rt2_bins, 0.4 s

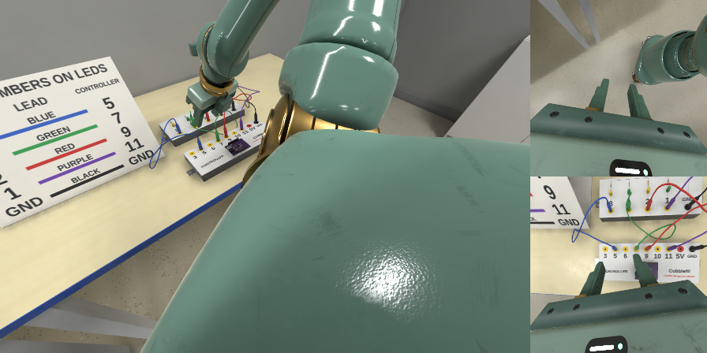R 352 -529 167, 42 -25 -87, -50 -87 0, 50. L 390 264 184, 3 -37 -93, -100 -8 0, 34. Base. Head -82 50. Camera 133 -76 492, 9 -64 -77, -99 -14 0

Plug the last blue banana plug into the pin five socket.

0 110 125 156 138 147 133 139 128 128 128 128 128 128 176 128 128 128 128 128
